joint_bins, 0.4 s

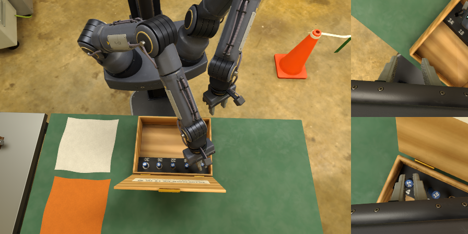R joints -53 73 -34 82 19 19 7, 561 104 101, 42 12 -90, 27 -96 0, 13. L joints -3 15 8 127 -43 41 65, 374 200 214, 16 6 -99, 37 -93 0, 45. Torso joints 592. Base. Camera 689 -24 1002, -37 7 -93, 20 98 -1

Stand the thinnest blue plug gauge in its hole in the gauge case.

129 130 129 127 128 127 128 0 128 128 128 128 128 128 128 105 128 128 128 128
